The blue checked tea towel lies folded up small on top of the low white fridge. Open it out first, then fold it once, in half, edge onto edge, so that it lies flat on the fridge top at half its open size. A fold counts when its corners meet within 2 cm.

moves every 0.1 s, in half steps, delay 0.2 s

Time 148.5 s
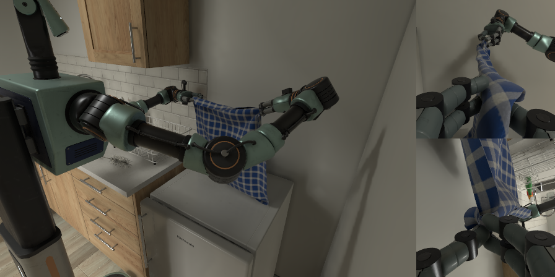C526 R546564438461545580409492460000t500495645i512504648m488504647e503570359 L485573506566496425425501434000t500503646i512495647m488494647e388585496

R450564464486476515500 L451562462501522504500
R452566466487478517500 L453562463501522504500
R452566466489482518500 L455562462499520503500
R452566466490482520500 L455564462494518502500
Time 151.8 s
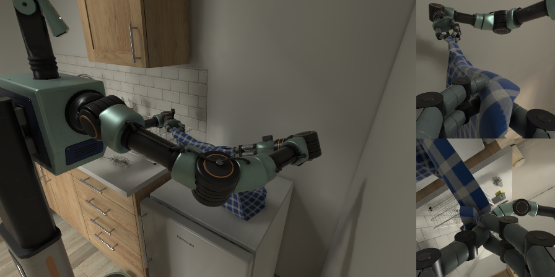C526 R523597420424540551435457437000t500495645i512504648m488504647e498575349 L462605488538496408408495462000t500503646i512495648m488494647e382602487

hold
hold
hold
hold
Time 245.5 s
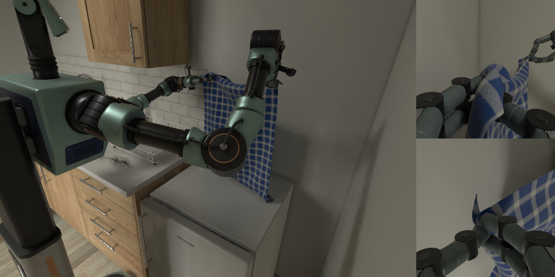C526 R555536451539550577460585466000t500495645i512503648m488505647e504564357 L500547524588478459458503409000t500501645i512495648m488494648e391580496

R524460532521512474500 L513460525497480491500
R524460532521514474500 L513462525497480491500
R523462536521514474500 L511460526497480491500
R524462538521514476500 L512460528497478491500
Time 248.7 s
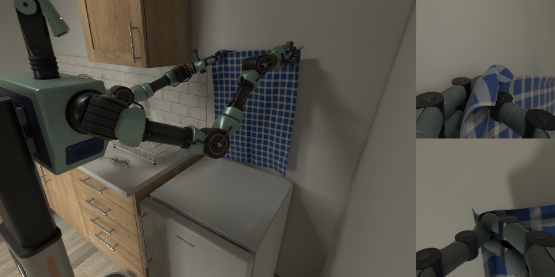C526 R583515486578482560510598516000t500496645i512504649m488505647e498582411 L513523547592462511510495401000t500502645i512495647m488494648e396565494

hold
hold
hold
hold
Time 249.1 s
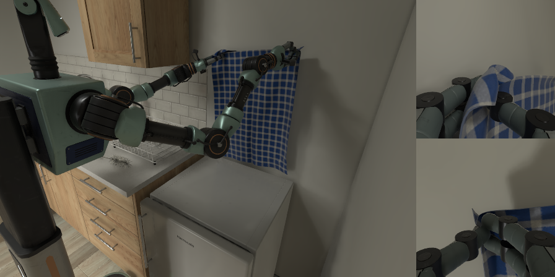C526 R583515486578482560510598516000t500496645i512504649m488505647e498582411 L513524547592462511510495401000t500502645i512495647m488494648e396565494

hold
hold
hold
hold
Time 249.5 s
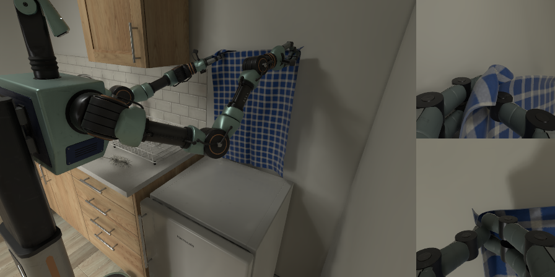C526 R583515486578482560510598516000t500496645i512504649m488505647e498582411 L513523547592462511510495401000t500502645i512495647m488494648e396565494

hold
hold
hold
hold
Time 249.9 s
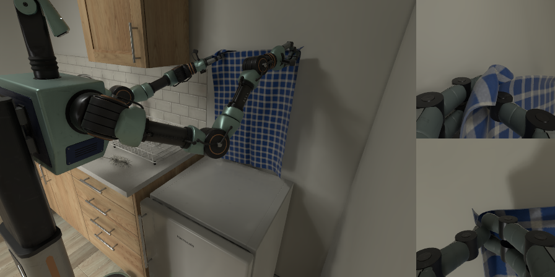C526 R583515486578482560510598516000t500496645i512504649m488505647e498582411 L513523547592462511510495401000t500502645i512495647m488494648e396565494

hold
hold
hold
hold
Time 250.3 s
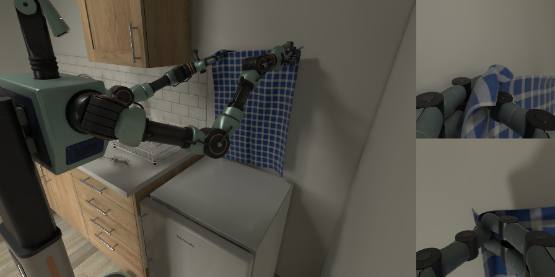C526 R583515486578482560510598516000t500496645i512504649m488505647e498582411 L513524547592462511510495401000t500502645i512495647m488494648e396565494

hold
hold
hold
hold
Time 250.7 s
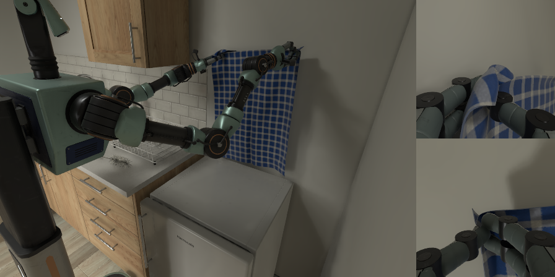C526 R583515486578482560510598516000t500496645i512504649m488505647e498582411 L513523547592462511510495401000t500502645i512495647m488494648e396565494

hold
hold
hold
hold
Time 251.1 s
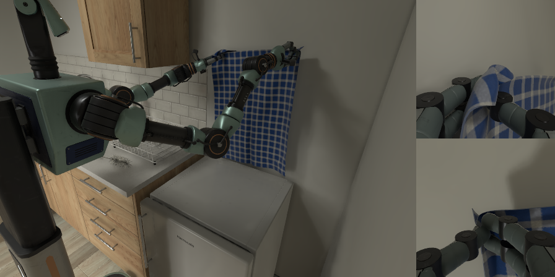C526 R583515486578482560510598516000t500496645i512504649m488505647e498582411 L513523547592462511510495401000t500502645i512495647m488494648e396565494

hold
hold
hold
hold
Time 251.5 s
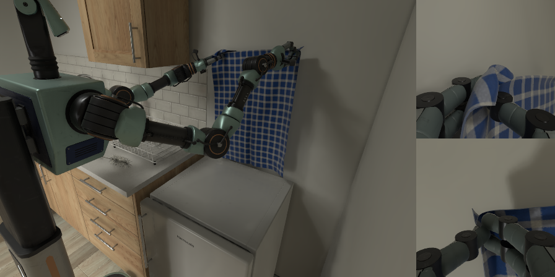C526 R583515486578482560510598516000t500496645i512504649m488505647e498582411 L513523547592462511510495401000t500502645i512495647m488494648e396565494

hold
hold
hold
hold
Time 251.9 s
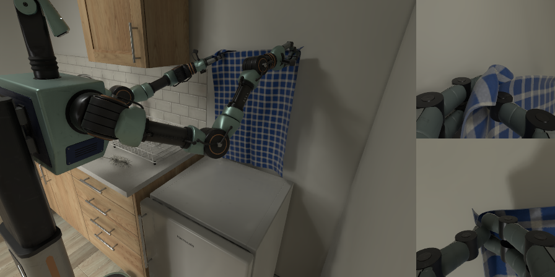C526 R583515486578482560510598516000t500496645i512504649m488505647e498582411 L513523547592462511510495401000t500502645i512495647m488494648e396565494

hold
hold
hold
hold
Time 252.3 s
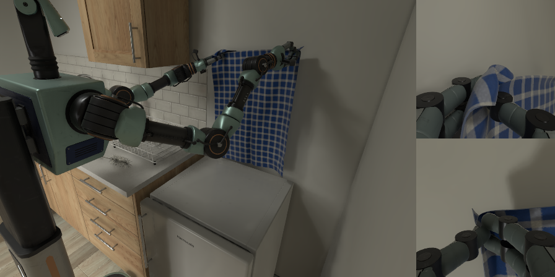C526 R583515486578482560510598516000t500496645i512504649m488505647e498582411 L513523547592462511510495401000t500502645i512495647m488494648e396565494

hold
hold
hold
hold
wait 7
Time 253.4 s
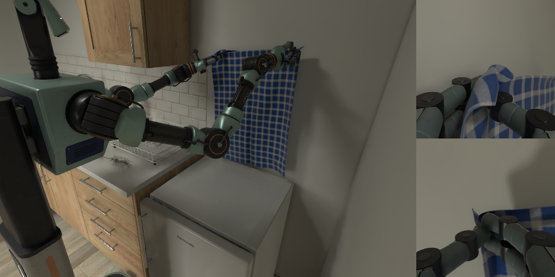C526 R583515486578482560510598516000t500496645i512504649m488505647e498582411 L513523547592462511510495401000t500502645i512495647m488494648e396565494

hold
hold
hold
hold
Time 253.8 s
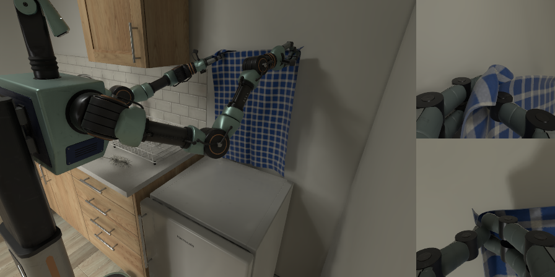C526 R583515486578482560510598516000t500496645i512504649m488505647e498582411 L513523547592462511510495401000t500502645i512495647m488494648e396565494

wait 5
R481514481494498502500 L479520482501510502500
R465532466489498506500 L469542464503522501500
R457542456484496508500 L464556457503528503500
R457540456482496508500 L464548455506528504500
R455544456480496511500 L462550458506526506500
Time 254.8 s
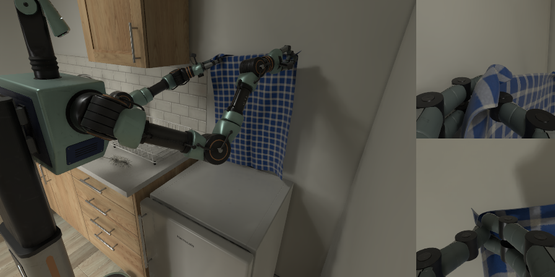C526 R579519482578487562508599512000t500496645i512504649m488505647e498585406 L510530542593463502500496400000t500502645i512495647m488495648e395572493

R455544461481496513500 L465546461506526506500
R453542461482496517500 L467542465504524507500
R455544462482498521500 L466540467505522509500
R457542462481498524500 L466542467506522511500
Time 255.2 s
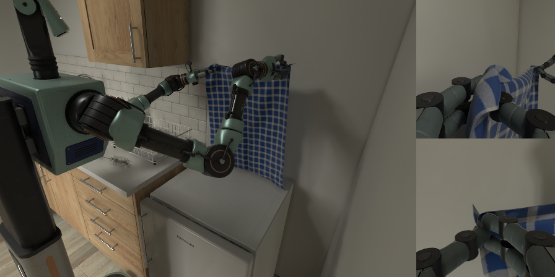C526 R570529473576502565499600498000t500496645i512504649m488505647e500588391 L504540534593467483482500402000t500501645i512495648m488495648e392581493

R457540462479500524500 L465540466506522513500
R459540461477500525500 L464540464506524513500
R462540464475500526500 L466544463506524513500
R466540463473500526500 L465546461506524513500
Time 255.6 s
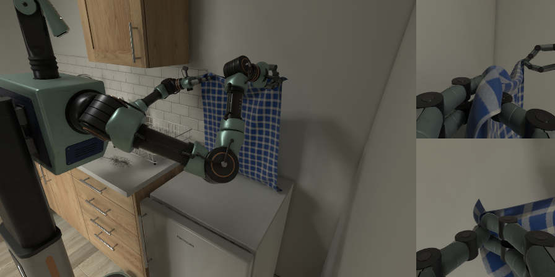C526 R561540465574524563482597484000t500495645i512504648m488505647e502585379 L497550527591476467467501406000t500501645i512495648m488495648e389587493

R469538466476502527500 L467546460506524511500
R469538466477502527500 L468546462506524511500
R469540466477498527500 L468544462506522511500
R471538465477496527500 L469542464506522511500
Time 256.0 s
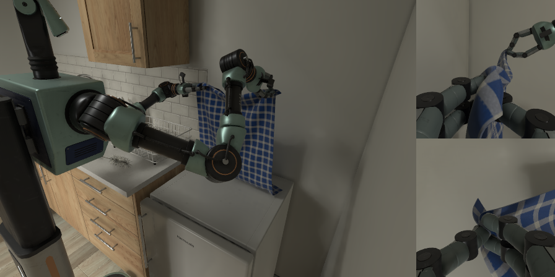C526 R554549458567548556464588468000t500495645i512504648m488504647e503581374 L490560518586485451451502413000t500501645i512495648m488495648e386591492

R474536467479496526500 L469540466505522509500
R474538467481496530500 L470540468505522509500
R476536468483494531500 L473538471504520507500
R477536470483492531500 L473536471504520505500
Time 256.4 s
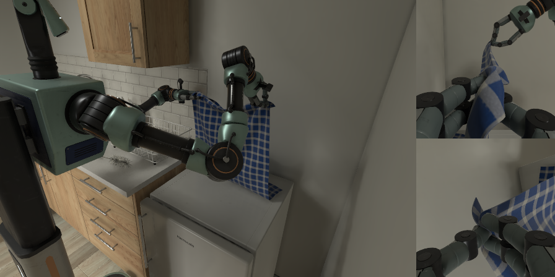C526 R549559451554568549449573455000t500495645i512504648m488504647e504578372 L484570511578494438438501422000t500501645i512495648m488495647e385594492

R476538468484492533500 L473538469504520505500
R476540466486492532500 L473538469503520503500
R475542464488490532500 L473540469503520503500
R472542463487490530500 L471542470501520502500
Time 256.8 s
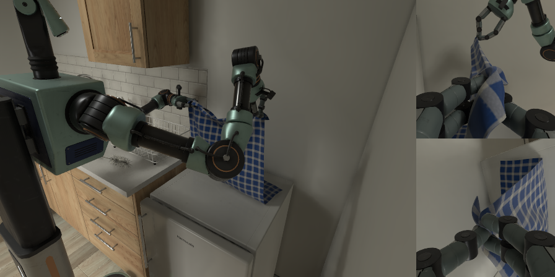C526 R544567445534584542436554444000t500495645i512504648m488504647e504576369 L479579505569498427427500431000t500501645i512495648m488495647e384596491

R472544461487492530500 L470542468499520503500
R471548459488494532500 L468544469498520501500t500479487
R470550457486496534500 L468546469496520501500
R470552455486498534500 L467546467494520502500
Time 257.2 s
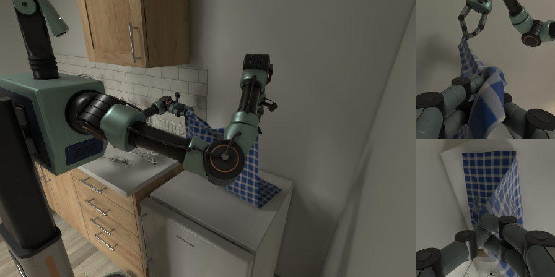C526 R539576438514592537431536437000t500495645i512504648m488504647e503573361 L474587499559499419419499441000t500501645i512495648m488495647e384598490

R471548459488500532500 L471542470494518502500
R480530473491502522500 L478528480496510501500
hold
R493500498 L496498499500502500500
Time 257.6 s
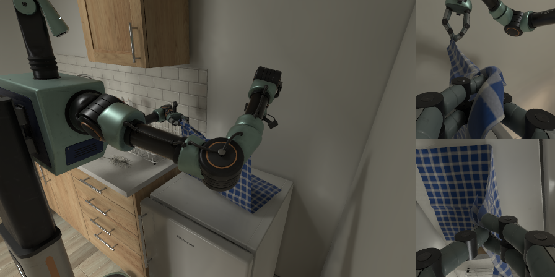C526 R533587429491596528426512434000t500495645i512504648m488504647e501568353 L468597492547497412412496453000t500501644i512494648m488495648e383600488

hold
R495498498
hold
hold
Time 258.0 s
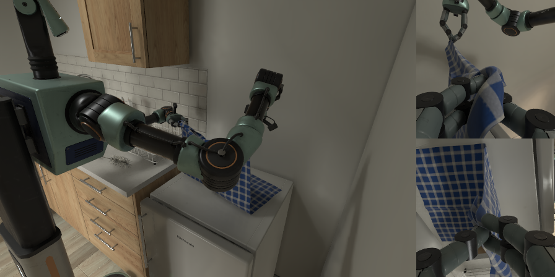C526 R532589428487596526425508434000t500495645i512504648m488504647e501568352 L467598492545496411411496455000t500501644i512494648m488495648e383600488

hold
hold
hold
hold
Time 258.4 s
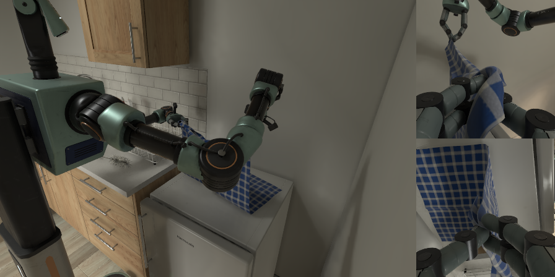C526 R532589428487596527425508434000t500495645i512504648m488504647e501569353 L467598491546496411411496455000t500501644i512494648m488495648e383600488

hold
hold
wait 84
R490512484500500513500 L489508491502502499500
R483526470498500526500 L480520486502506499500
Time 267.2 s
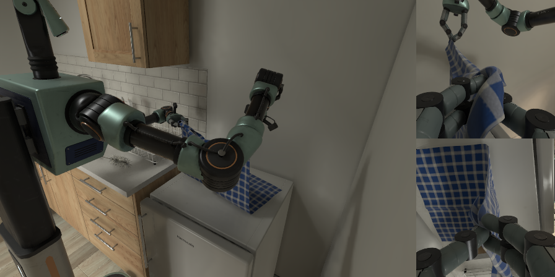C526 R532589428487596527425508434000t500495645i512504648m488504647e501569353 L467598491546496411411496455000t500501644i512494648m488495648e383600488

R481532462498500532500 L477526483502508499500
R479530465499500534500 L479526482504508499500
R479532465497500535500 L480526484503508497500
R479532465497500535500 L478526484503508497500
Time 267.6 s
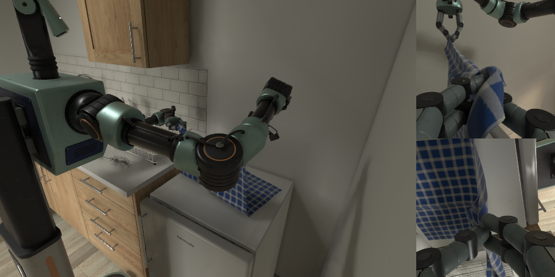C526 R529594423470592526425494434000t500495645i512504648m488504647e500564348 L464603489542498409409497458000t500501644i512494648m488495648e382602487

R479532465499500534500 L478526484504508499500
R480528467500502530500 L480524484504508499500
R485518475500502517500 L485512488502506499500
R492504488500500506500
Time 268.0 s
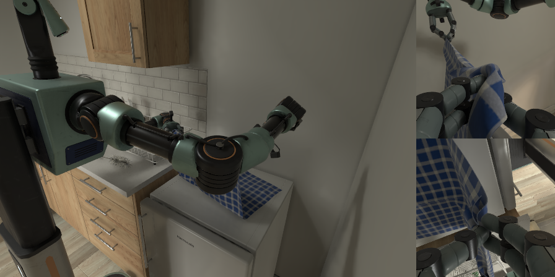C526 R525601416448581525429475434000t500495645i512504648m488504647e499564346 L460609486537499407407499463000t500501644i512494648m488495648e381604485

L496498499
hold
hold
hold
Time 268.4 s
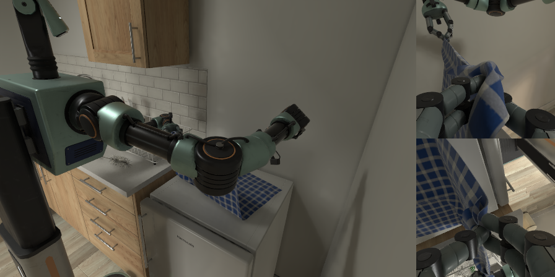C526 R524603414443578526430471434000t500495645i512504648m488504647e499564345 L459610485535499406406499465000t500501644i512494648m488495648e381605484

hold
R492498496
hold
hold
L496498499
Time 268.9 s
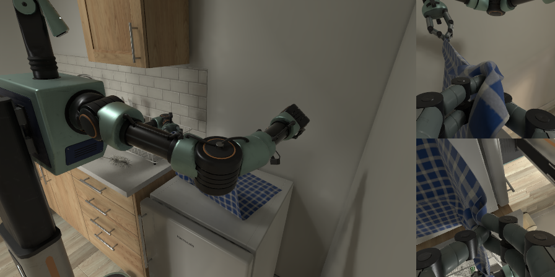C526 R524603414443578526430471434000t500495645i512504648m488504647e499564345 L459610485535500406406499465000t500501644i512494648m488495648e381605484

hold
hold
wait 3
R501508502499498490500 L504512507507496508500
R507522508498496482500 L513526514513490519500
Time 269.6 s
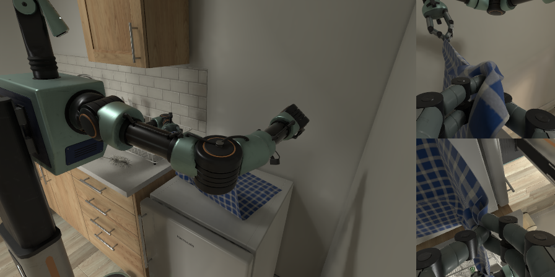C526 R524603414443578525430471434000t500495645i512504648m488504647e499563345 L459610485535500406406499465000t500501644i512494648m488495648e381605484

R509526514497496478500 L517530519515486525500
R512522517494496477500 L520528521513486525500
R515516520493496475500 L520522521510484522500
R518512521495496472500 L520520521506480523500
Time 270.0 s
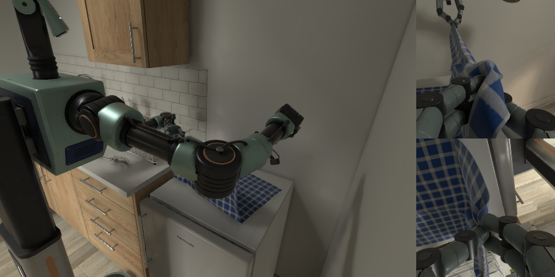C526 R527608417453585522429478433000t500495645i512504648m488504647e499567346 L463616488541512410410490458000t500501644i512494648m488495647e381604485

R520510523497496472500 L520518521504478524500
R520510523500496475500 L520514521503478522500
R520512523499498479500 L522514520501478521500
R520514523500500481500 L522516520499480522500
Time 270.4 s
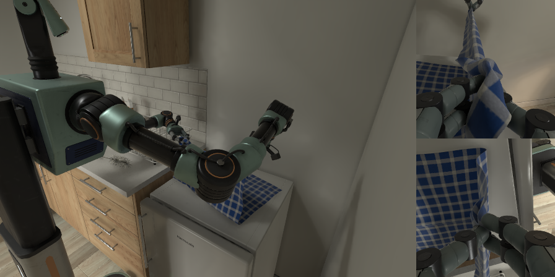C526 R531611421467593518428488432000t500495645i512504648m488504647e499575352 L468620492549522416418479447000t500501644i512494648m488496647e381603486

R520518523498502482500 L520518521500480523500
R520520521499504484500 L519516519500478523500
R520520521500504487500 L519514519498478524500
R519520519499504490500 L517514519497480522500
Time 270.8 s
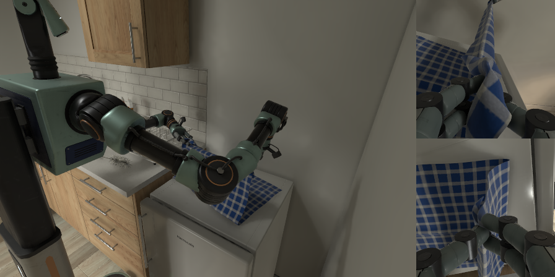C526 R537615427482597517427498432000t500495645i512504648m488504647e499582358 L474625497557532425433465434000t500501644i512494648m488496647e382602486

R511512513499502492500 L511508513500488513500
hold
L496496499500498500500
hold
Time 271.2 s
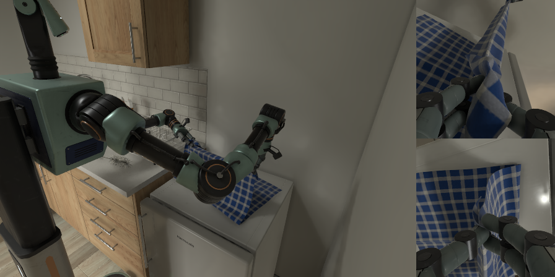C526 R541619430488598517426502433000t500495645i512504648m488504647e498588364 L477628501561538431446457428000t500501644i512494648m488496647e383601487

hold
hold
hold
R498498501
R500498500
